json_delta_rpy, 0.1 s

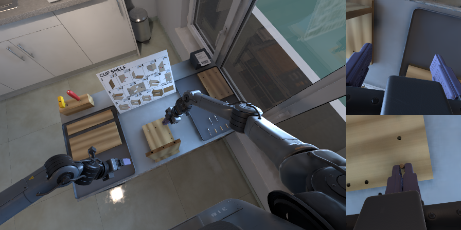R 472 -83 44, 0 58 -82, 100 0 0, 6. L 313 214 212, 0 -21 -98, 1 98 -21, 94. Base. Camera 209 -21 959, 30 -13 -94, -40 -92 0

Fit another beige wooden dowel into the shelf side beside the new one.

{"right": {"position": {"x": 0.3, "y": 0.0, "z": -1.0}, "grip": 0.05}}
